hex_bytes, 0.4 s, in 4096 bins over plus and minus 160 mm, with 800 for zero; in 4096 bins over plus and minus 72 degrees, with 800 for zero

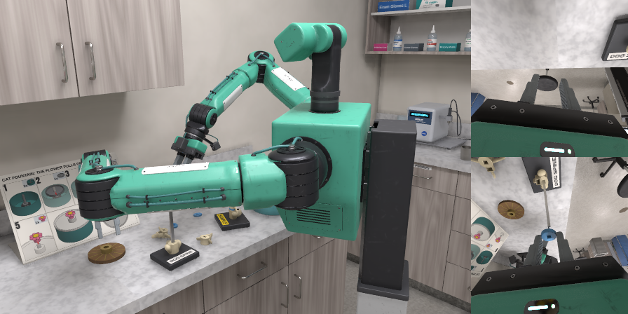R -194 403 1188, -40 82 -41, 71 0 -70, 26. L -377 524 1047, 20 89 -41, 90 0 43, 38. Base. Camera 679, -1 28 96, 100 3 0

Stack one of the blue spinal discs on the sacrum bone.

78D7F686C800800800CB3800800800800800800A87800800800
